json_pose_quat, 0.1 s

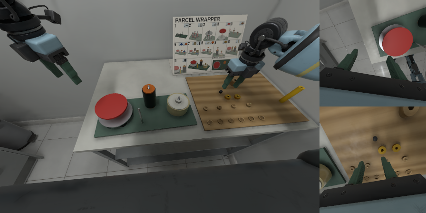R 541 -360 106, 0 0 -100, 3 -100 0, 44. L 509 274 223, 0 0 -100, -47 -88 0, 76. Base. Head -5 54. Camera 204 -6 448, 58 -5 -81, -8 -100 0
{"right": {"position": [0.541, -0.360, 0.106], "rotation": [0.001, 1.000, 0.017, -0.001], "gripper": 0.044}, "left": {"position": [0.509, 0.274, 0.223], "rotation": [0.001, -0.970, 0.243, 0.001], "gripper": 0.076}, "base": [0.000, 0.000, 0.000], "head": [-0.080, 0.949]}

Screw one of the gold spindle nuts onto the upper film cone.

{"right": {"position": [0.541, -0.386, 0.077], "rotation": [0.003, 1.000, 0.011, -0.001]}}
